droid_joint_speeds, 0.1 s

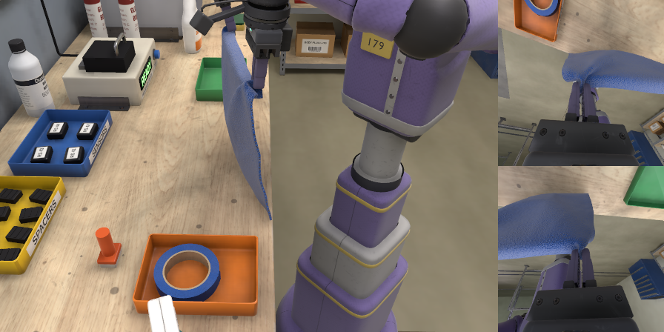R joints 16 122 -15 122 128 -84 50, 202 -298 300, -20 13 -97, -53 -85 0, 4. L joints 102 -1 -82 82 95 -96 52, 324 -93 301, 8 -5 -100, -53 -85 0, 4. Torso joints 513. Camera 754 334 631, -53 -55 -65, -72 69 0

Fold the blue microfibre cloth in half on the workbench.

[-0.69, -0.24, 0.38, -0.52, -0.37, 0.18, -0.13, 1.00, -0.20, -0.10, -0.15, -0.25, -0.58, 0.57, -0.18, 1.00, 0.000]
